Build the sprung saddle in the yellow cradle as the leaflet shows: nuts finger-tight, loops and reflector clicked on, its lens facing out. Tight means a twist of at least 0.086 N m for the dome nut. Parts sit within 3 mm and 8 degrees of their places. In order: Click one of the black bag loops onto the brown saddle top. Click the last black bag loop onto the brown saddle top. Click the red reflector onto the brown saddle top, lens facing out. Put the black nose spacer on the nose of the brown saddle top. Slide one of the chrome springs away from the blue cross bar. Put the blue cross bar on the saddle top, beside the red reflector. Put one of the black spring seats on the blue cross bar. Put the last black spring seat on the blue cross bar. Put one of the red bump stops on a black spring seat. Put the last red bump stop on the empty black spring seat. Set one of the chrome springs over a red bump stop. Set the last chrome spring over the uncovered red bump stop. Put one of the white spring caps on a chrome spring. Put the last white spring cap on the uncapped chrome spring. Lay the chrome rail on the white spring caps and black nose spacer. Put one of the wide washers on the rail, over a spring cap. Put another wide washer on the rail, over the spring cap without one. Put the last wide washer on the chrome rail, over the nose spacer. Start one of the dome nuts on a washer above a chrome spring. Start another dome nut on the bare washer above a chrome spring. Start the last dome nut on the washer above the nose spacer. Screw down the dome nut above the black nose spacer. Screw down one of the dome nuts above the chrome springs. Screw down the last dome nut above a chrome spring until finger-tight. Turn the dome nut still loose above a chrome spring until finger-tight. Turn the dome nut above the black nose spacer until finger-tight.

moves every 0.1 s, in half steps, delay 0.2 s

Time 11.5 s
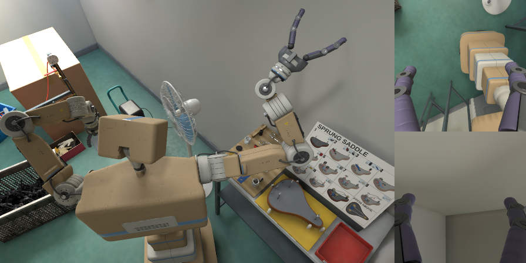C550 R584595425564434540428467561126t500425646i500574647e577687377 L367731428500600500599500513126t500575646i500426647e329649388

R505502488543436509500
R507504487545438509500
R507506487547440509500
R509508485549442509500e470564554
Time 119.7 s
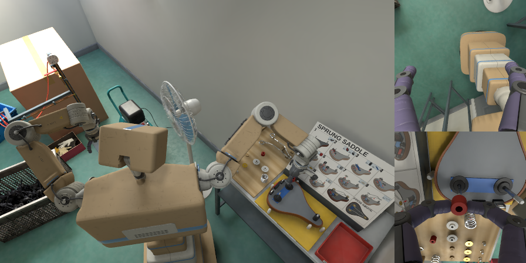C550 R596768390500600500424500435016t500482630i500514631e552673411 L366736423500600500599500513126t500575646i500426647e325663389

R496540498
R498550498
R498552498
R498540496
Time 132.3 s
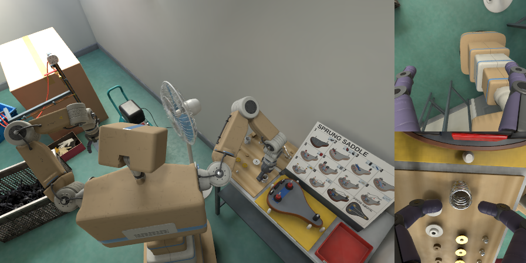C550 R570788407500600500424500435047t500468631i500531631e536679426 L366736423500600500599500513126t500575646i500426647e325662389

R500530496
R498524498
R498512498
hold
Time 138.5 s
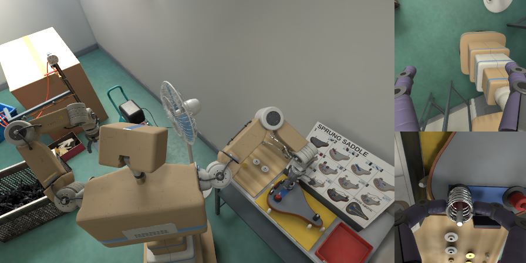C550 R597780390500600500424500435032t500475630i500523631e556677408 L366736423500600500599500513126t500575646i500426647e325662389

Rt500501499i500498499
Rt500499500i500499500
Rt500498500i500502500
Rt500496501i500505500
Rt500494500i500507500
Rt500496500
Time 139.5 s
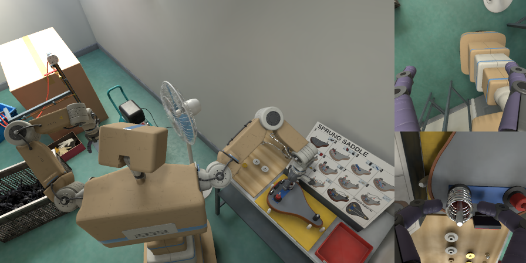C550 R597780390500600500424500435045t500468631i500530631e556677409 L366736423500600500599500513126t500575646i500426647e325662389

R489460517500504500500i500501500
R477462540500508500500
R463476569500512500500
R450494592500518500500e442482536
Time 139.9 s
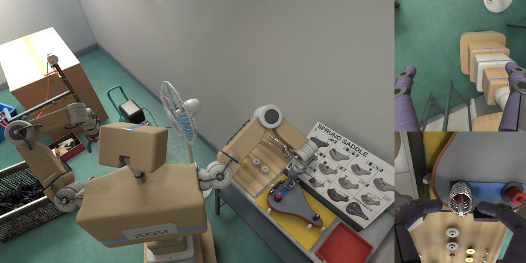C550 R596775391500600500424500436046t500468631i500531631e554674410 L366736423500600500599500513126t500575646i500426647e325662389

R443506608500520500500e439488538
R440508612500520500500
R440508614502522500500
R440508612502522500500
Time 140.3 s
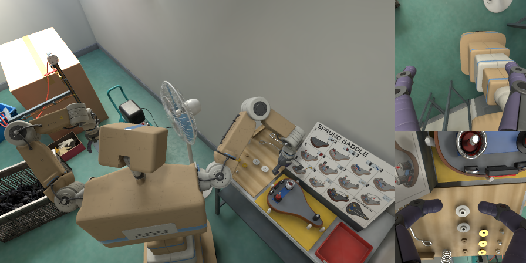C550 R587773410500600500417500445046t500468631i500531631e542670417 L366737423500600500599500513126t500575646i500426647e325663389

R440508612500520500500
R440508612500520500500
R440508614502522500500
R442508610504522500500
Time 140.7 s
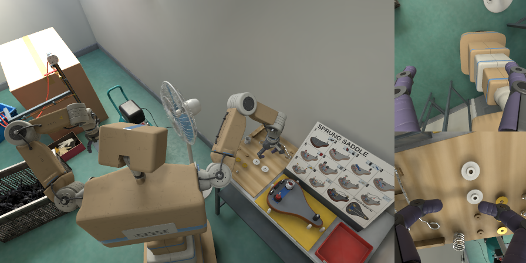C550 R574776435500600499409500458046t500468631i500531631e530670424 L366736423500600500599500513126t500575646i500426647e325662389

R445508606502520500500
R450508594502518500500e482546525
R459518575502516500500e482556527
R473534546502510502500e492560523
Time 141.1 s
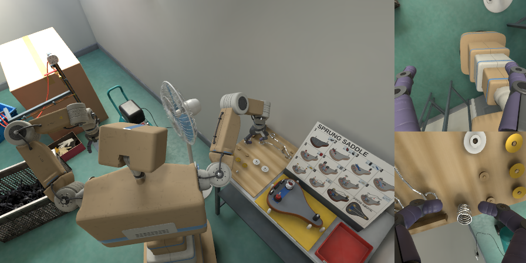C550 R563778456501600499404500471046t500468631i500531631e525675428 L366736423500600500599500513126t500575646i500426647e325662389

R486538525e497558518
R494530506
R498518498502500500500
hold
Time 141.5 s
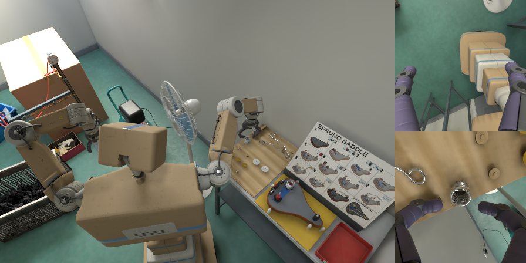C550 R556785471500600499402500481046t500468631i500531631e522687433 L366736423500600500599500513126t500575646i500426647e325662389

hold
hold
R500512498
R500526500e504538506
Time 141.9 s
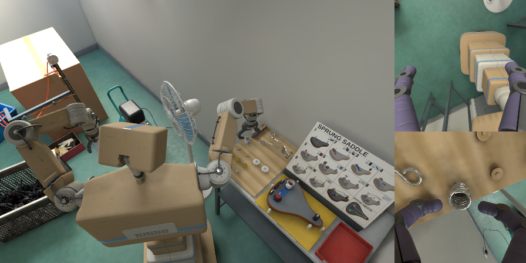C550 R555787471500600500402500481046t500468631i500531631e522689434 L366736423500600500599500513126t500575646i500426647e325662389

R500530498e502542506
R500524496e500532506
R500512496
R498502498
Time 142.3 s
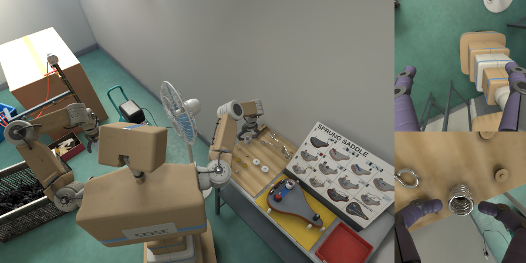C550 R556792472500600500402500481046t500468631i500531631e522694435 L366736423500600500599500513126t500575646i500426647e325662389

hold
hold
Rt500503500i500495500
hold
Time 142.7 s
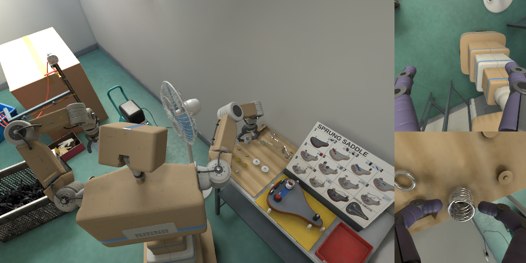C550 R556794472500600500402500481046t500468631i500531631e522697435 L366736423500600500599500513126t500575646i500426647e325662389

Ri500495500
Rt500506499i500495500
Ri500495500
Ri500495500
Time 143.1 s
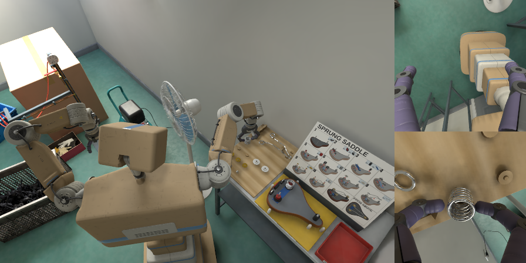C550 R556794472500600500402500481039t500471631i500527631e522696435 L366736423500600500599500513126t500575646i500426647e325662389

Rt500502500i500495500
Rt500499500i500498499
Rt500499499i500497498
Rt500502499i500496498
hold
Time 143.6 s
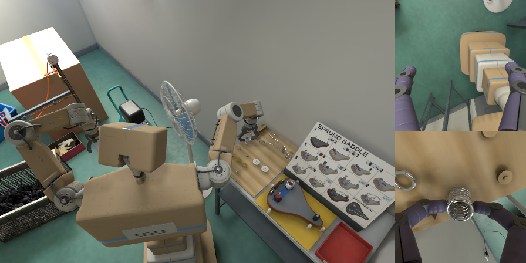C550 R556794472500600500402500481031t500475630i500523631e522696435 L366736423500600500599500513126t500575646i500426647e325662389

hold
hold
R500494496
hold
R498492496
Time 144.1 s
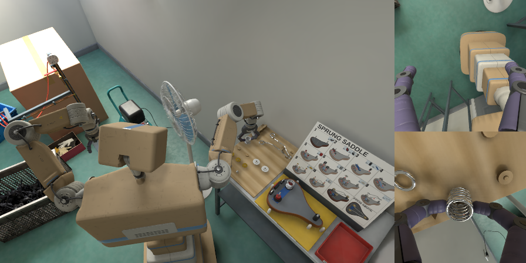C550 R556794472500600500402500481030t500475630i500522630e522696435 L366736423500600500599500513126t500575646i500426647e325662389

R498488498
R498486498
R498484496
R498488496
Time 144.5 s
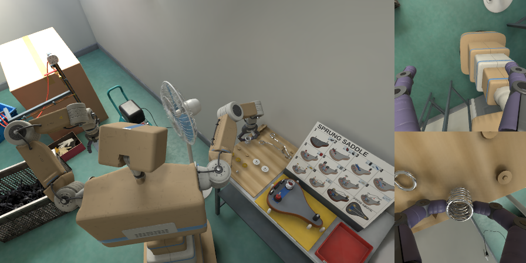C550 R556794472500600500402500481030t500475630i500522630e522696435 L366736423500600500599500513126t500575646i500426647e325662389

hold
hold
R500476494
R501456486500498500500
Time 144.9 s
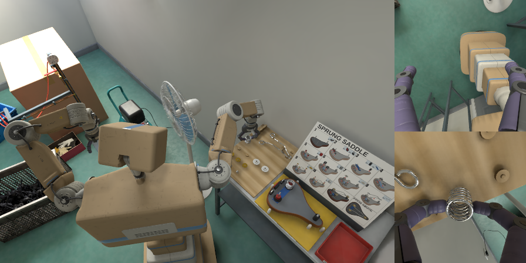C550 R556792472500600500402500481030t500475630i500522630e522695435 L366736423500600500599500513126t500575646i500426647e325662389

R505446462500494500500
R514448435500490500500
R520452406500486500500
R524458390498484500500
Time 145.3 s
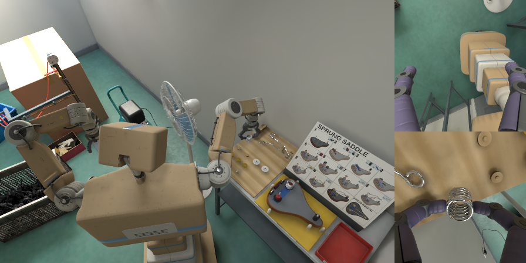C550 R556787470500600500402500480030t500475630i500522630e520689434 L366736423500600500599500513126t500575646i500426647e325662389

R526460382498482500500
R526462382498482500500
R526462382498482500500
R528460380498482500500
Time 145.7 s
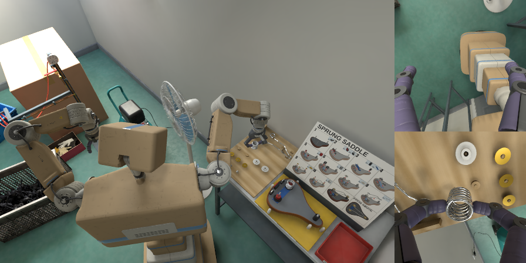C550 R562776447500600501405501468030t500475630i500522630e515681433 L366736423500600500599500513126t500575646i500426647e325662389

R528462382498482500500e535476484
R528462380496482500500e543474479
R528462378496482500500
R528460380498482502500
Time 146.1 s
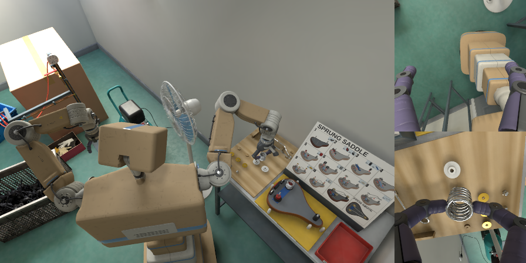C550 R567769423501600502410501456030t500475630i500522630e519676430 L366736423500600500599500513126t500575646i500426647e325662389

R528460382498482502500
R528462380498482500500
R524466390498484500500
R521472400498484500500e550468446
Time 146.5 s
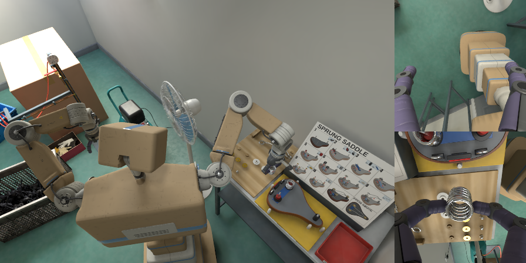C550 R573761398500600501417501445030t500475630i500522630e532671424 L366736423500600500599500513126t500575646i500426647e325662389

R515496425498488500500e539478455
R508518447498492500500e536502473
R506526472
R503522490
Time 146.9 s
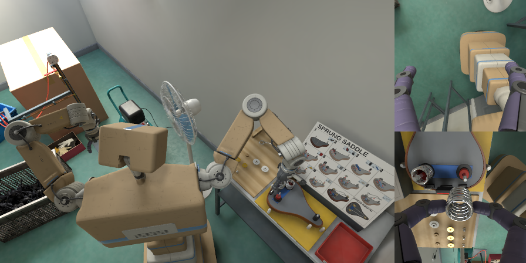C550 R578757378500600501423501436030t500475630i500522630e544666413 L366736423500600500599500513126t500575646i500426647e325663389

R498512496
hold
hold
hold
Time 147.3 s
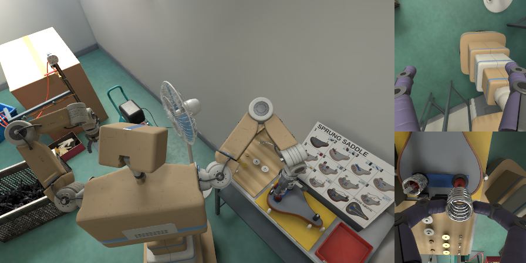C550 R579762374500600500424500434030t500475630i500522630e548668411 L366737423500600500599500513126t500575646i500426647e325662389

R500498500
R500498502
R500502500
R498506498
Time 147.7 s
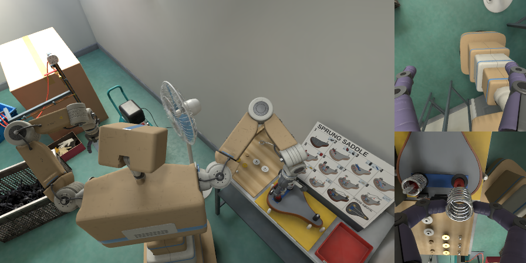C550 R579762374500600500424500435030t500475630i500522630e548669411 L366736423500600500599500513126t500575646i500426647e325662389

R498510498
R500510498
R500518498
R498530498
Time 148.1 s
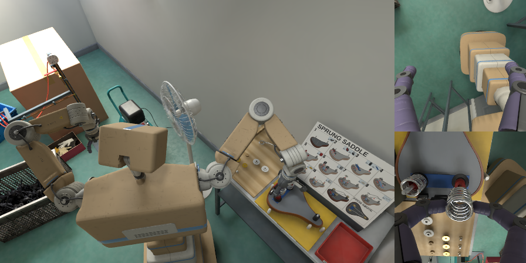C550 R579764375500600500424500435030t500475630i500522630e549669412 L366736423500600500599500513126t500575646i500426647e325662389

R498540496
R498544496
R498542498
R498534498
